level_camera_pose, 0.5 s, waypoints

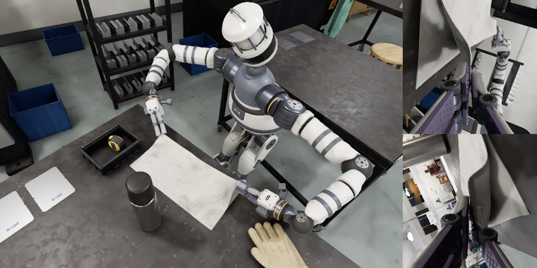R -140 770 711, 31 29 -91, 23 90 37, 2. L 172 770 458, -69 25 68, -36 -93 -2, 2. Camera 1683, 3 74 68, 100 -4 0
R465692428531529409523590537002 L543692364431525568464407498002

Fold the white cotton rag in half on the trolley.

R468702432528539412505591542000 L547702369434541562469409528000
